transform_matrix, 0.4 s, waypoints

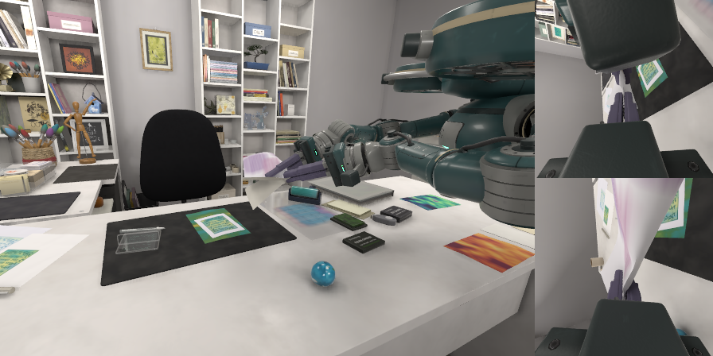R 527 141 174, 64 62 -46, -38 -27 -88, 4. L 473 166 189, 92 -14 -35, -38 -27 -89, 2. Camera 332 750 348, 31 -91 -27, -94 -33 3
right matrix: 0.671 -0.381 0.636 0.527 -0.739 -0.271 0.617 0.141 -0.063 -0.884 -0.464 0.174; gripper: 0.004
left matrix: -0.031 -0.380 0.924 0.473 -0.953 -0.269 -0.143 0.166 0.303 -0.885 -0.354 0.189; gripper: 0.002

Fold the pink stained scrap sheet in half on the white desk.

right matrix: 0.671 -0.381 0.636 0.527 -0.739 -0.271 0.617 0.141 -0.063 -0.884 -0.463 0.174; gripper: 0.008
left matrix: -0.032 -0.379 0.925 0.473 -0.952 -0.270 -0.143 0.166 0.304 -0.885 -0.352 0.189; gripper: 0.015
